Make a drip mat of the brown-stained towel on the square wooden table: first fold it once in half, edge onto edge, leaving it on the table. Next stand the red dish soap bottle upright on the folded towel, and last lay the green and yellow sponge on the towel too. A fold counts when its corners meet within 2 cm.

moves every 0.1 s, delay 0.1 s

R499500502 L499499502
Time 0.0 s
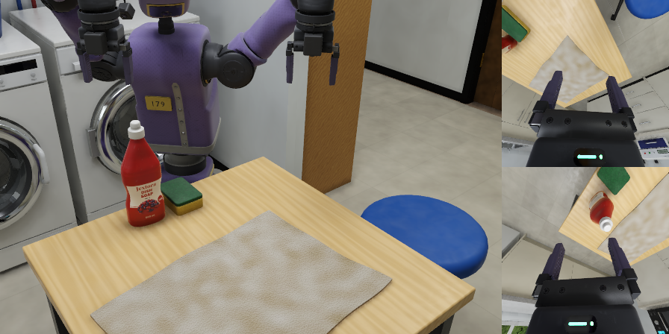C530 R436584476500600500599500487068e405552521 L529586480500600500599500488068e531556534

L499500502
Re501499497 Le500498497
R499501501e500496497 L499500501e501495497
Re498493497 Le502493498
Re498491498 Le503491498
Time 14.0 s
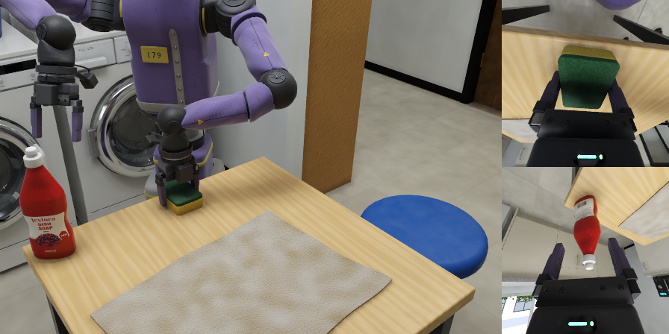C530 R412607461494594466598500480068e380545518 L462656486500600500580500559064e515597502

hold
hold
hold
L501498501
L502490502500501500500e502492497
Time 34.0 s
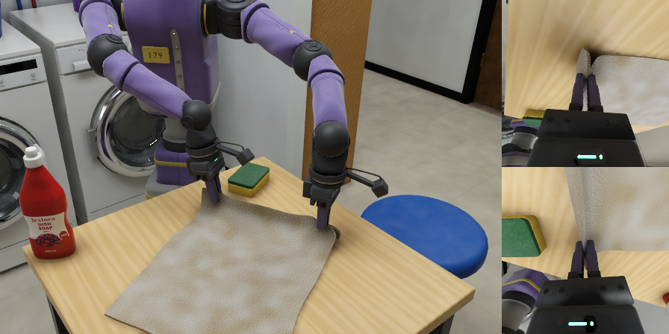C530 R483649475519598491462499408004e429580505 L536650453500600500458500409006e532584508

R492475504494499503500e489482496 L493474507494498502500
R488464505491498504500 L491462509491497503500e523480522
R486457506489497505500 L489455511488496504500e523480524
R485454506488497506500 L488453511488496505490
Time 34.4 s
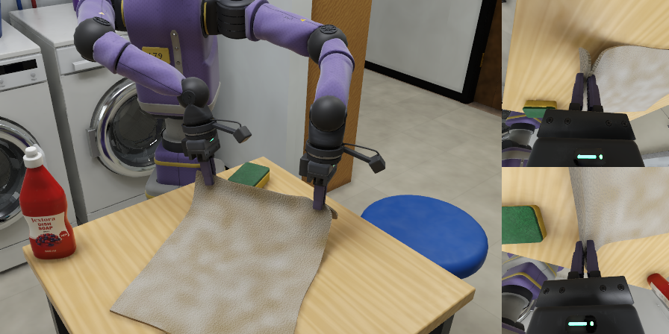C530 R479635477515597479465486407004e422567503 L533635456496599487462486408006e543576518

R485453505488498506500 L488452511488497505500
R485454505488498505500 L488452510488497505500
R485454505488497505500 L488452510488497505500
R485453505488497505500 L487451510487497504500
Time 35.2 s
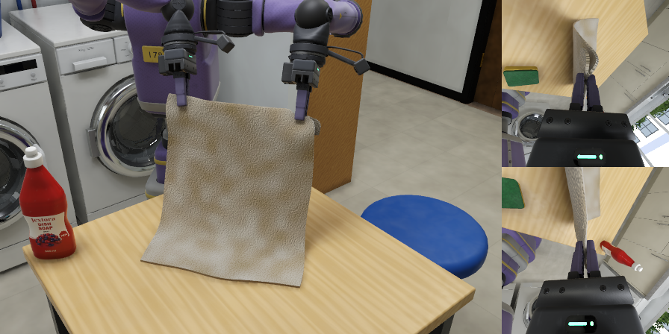C530 R467593480506584446476449417004e411537512 L522593465487586451475449417005e551569537

R485453505487498505500 L487452510487497505500
R486453505488498505500 L488453510487497505500
R487457505489498504500 L489457509489497504500
R489466504491499503500 L491466507491497503500
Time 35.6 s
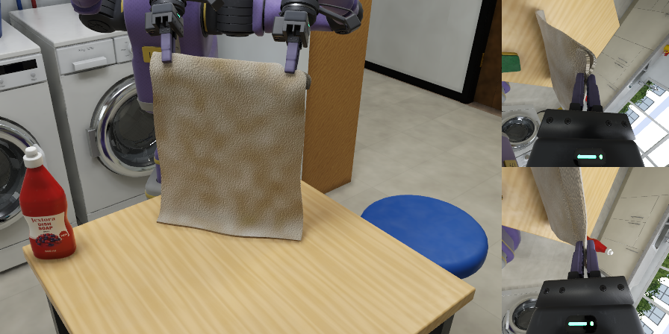C530 R461573482503573432483434427004e405527522 L517573469485575436482434427005e551567538

R492477502494499502500 L493475505493498502500
R496488501497499501500 L496486503
hold
hold
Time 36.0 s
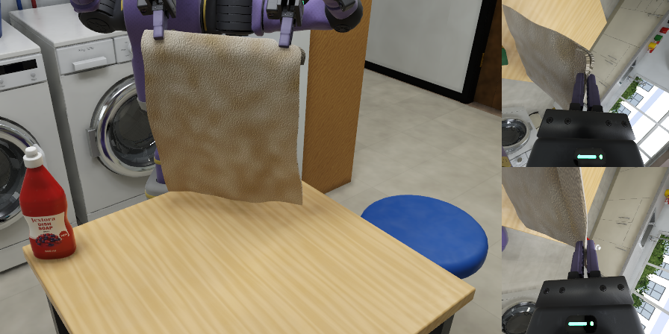C530 R460567482503570429485430431004e403525524 L515567470485572432485430430006e551566537

R498499502
R498499502
hold
hold
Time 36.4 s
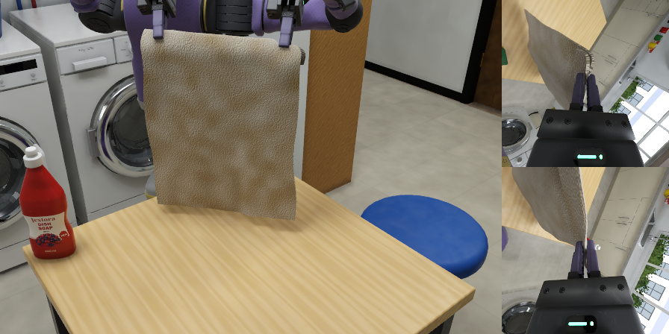C530 R459567483503570428485430431004e403525524 L515567470485572432485430430006e551566537

hold
hold
R497510493 L497510493
R495522483 L495522483
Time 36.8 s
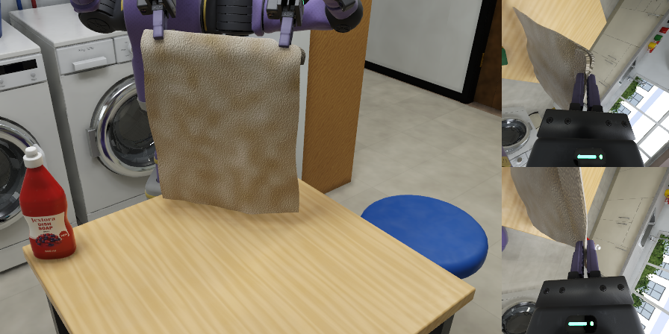C530 R459569481503570428485430431004e403526523 L515569469485572432485430430006e551567537

R493531476501500500500 L494530476500500500500
R492535472e501518482 L493534472501500500500
R492537471501500500500 L493536472
R492536472 L493536472500499499500
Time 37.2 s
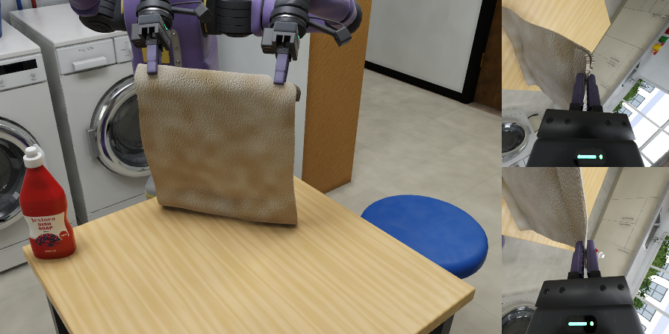C530 R457584468502572430484431429004e403534516 L512584456484573433484432429005e550568532

R492537472500500500500 L493536472501499499500e492503478
R492537472501500499500 L492537472e491502477
R492537472 L493537472500500500500e488506477
R492537471501499500500 L493536471501500499500e485510474
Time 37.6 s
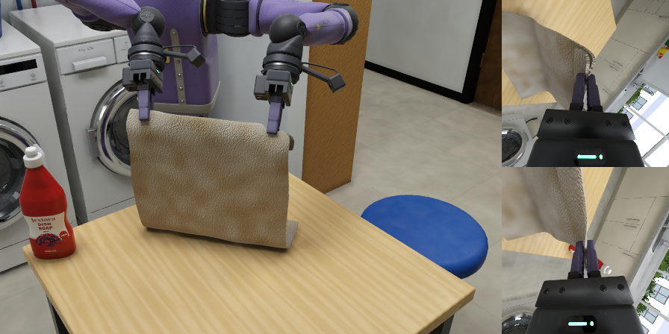C530 R454601455503573432484433428004e404545508 L510601443485574435484433427005e545570522

R492537471 L493536471
R492538471500500500500 L492537472500499500500
R492537472501500499500 L492537472501499500500
R492536473 L493536472
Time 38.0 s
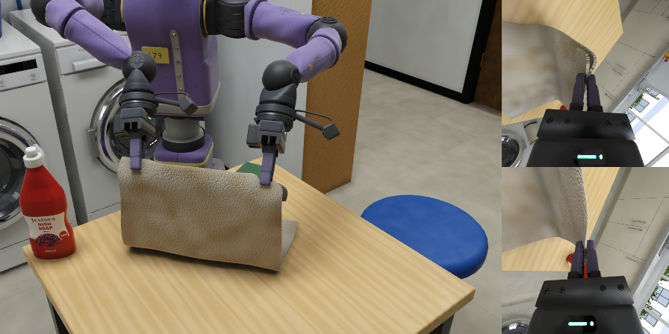C530 R451617441503575433483435426004e407559503 L507618429486576437484435426005e537576511

R493536477501499500500 L494536477502500499500
R495535484503500499500 L495534484503500498500
R498526500508500498500 L499525501508499498500
R502516517513500497500 L503516518513499497500
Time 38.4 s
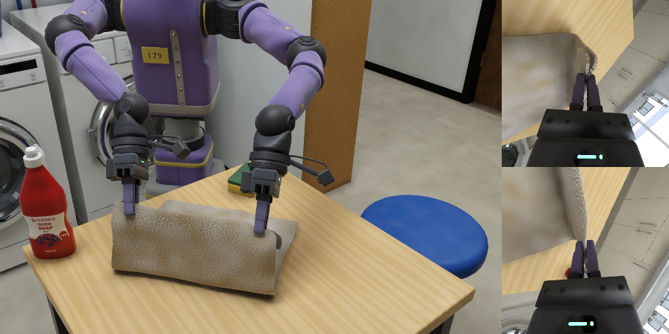C530 R449632434504579439482440422004e412571502 L505632422487580442483441421005e527582503

R504511527515500497500 L505511527515500496500
R505511531516500496500 L505510530516500496500
R505511531517499496500 L505510531517500496500
R505510531517499496500 L505510530517500496500
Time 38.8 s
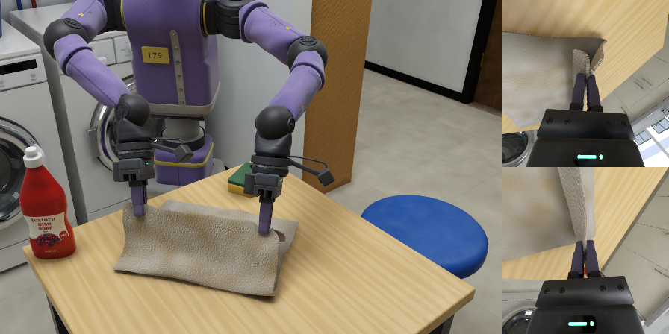C530 R452637446509591459480461410004e409572502 L508638434492592462480461410005e529581505

R505510530516500496500 L505510530516500497500
R505510528515500497500 L505509529516500497500
R504507523512500498500 L504507523513500497500
R502504517508500498500 L503504517509500498500
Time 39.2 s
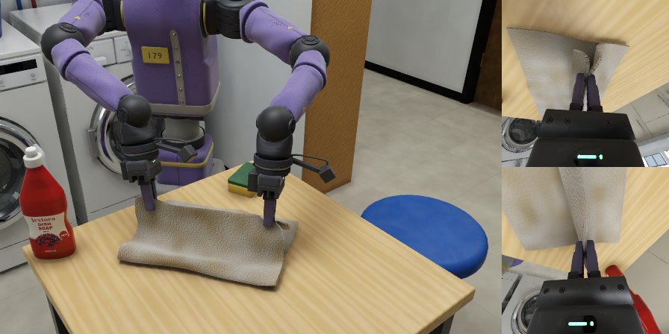C530 R454641457513597478479481404004e408574502 L510642445496598482479482404005e530581505

R500502510505500499500 L501501510505500499500
hold
L499499502
R499499502
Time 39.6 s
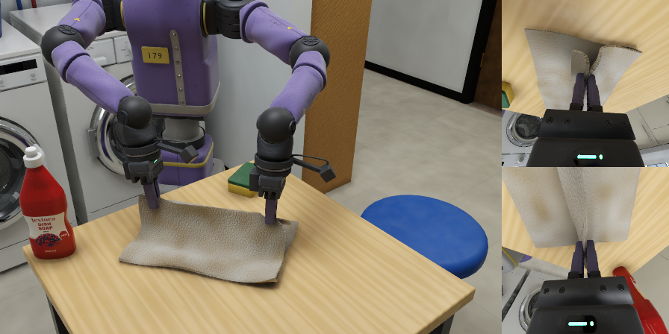C530 R455642459514597482479486403004e408575502 L510642447497599486479486403005e530581505

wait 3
R503503511504502499500 L503503508504502498500
R507507520508503498500 L506508514508503498500e494500496
R508509523509503497500 L506509516509503498500
R507510520508503497500 L506509514509503497500
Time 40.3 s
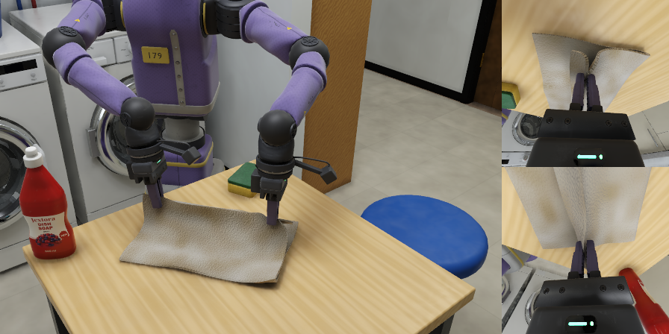C530 R457644464515598489476493403004e409577502 L512645450498600493476493403005e530581505

R503511512505502499500 L503511508506502498500
R500512504503501500500 L500512502502501499500
R499513499 L499513499
R498513497 L498513498
